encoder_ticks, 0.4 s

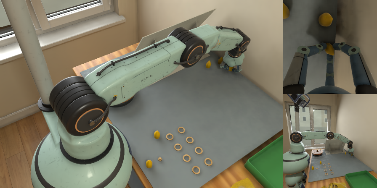R joints -5 79 34 10 41 27, 790 101 30, 38 15 -91, 83 -49 27, 18, tips 0 -18 146, 14 9 146, -14 8 146. Torso joints 321. Base. Camera -58 -399 844, 34 56 -76, 85 -53 -1
1990,2945,2431,2162,2510,2354,18,0,-18,146,14,9,146,-14,8,146,321,0,0,2048

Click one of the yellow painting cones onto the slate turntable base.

1991,2891,2494,2164,2501,2350,3,0,7,132,-15,-9,124,16,-9,123,321,0,0,2048
